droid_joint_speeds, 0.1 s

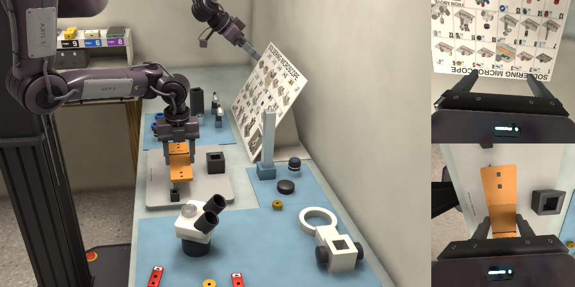R joints -16 -4 -41 89 53 -74 76, 282 -19 74, 0 0 -100, 100 2 0, 57. L joints -67 134 16 113 3 -40 130, 546 286 284, 74 0 -67, -1 100 0, 110. Torso joints 887. Base. Camera 269 -968 655, 10 86 -49, 99 -12 -1

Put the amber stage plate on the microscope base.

[-0.09, -0.11, -0.09, -0.15, -0.01, 0.20, 0.10, 0.59, 0.00, 0.00, 0.00, 0.00, 0.00, 0.00, 0.00, 0.00, 0.000, 0.000, 0.000, 0.00]
